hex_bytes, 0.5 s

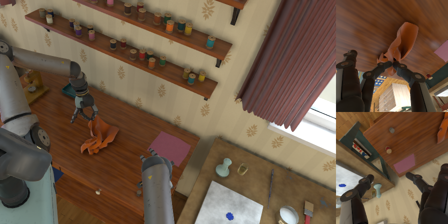R 120 954 560, 13 89 43, -64 -26 72, 74, tips 0 -52 146, 23 102 129, 0 40 147, -23 102 129. L -238 1076 927, 22 97 -15, 98 -21 4, 0, tips 0 10 146, 23 -83 143, 0 -7 148, -23 -89 140. Camera 2016, 11 72 69, 99 -15 0

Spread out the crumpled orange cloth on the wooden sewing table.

8DF89184E5805795929CD8008927FE8008008008007C58018008008005F6AC24127884CF5CBFFF80080080080080C803800800800800800800
